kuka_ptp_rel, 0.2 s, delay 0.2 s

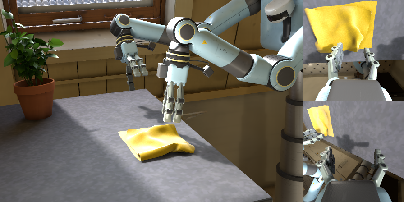R joints 59 -5 48 34 -104 8, 630 -56 87, -6 57 -82, 8 -81 -58, 104. L joints 44 -2 79 -1 -111 -4, 612 221 58, 19 -1 -98, -9 -100 0, 60. Torso joints 461. Camera 909 1121 380, -26 -92 -28, -96 28 -5

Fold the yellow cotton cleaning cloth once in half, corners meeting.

R: PTP_REL {A1 0.13, A2 0.02, A3 -0.32, A4 0.00, A5 0.13, A6 -0.09}
L: PTP_REL {A1 1.79, A2 -0.21, A3 -5.72, A4 -0.09, A5 -0.60, A6 0.23}
L: GRIP(52.1)
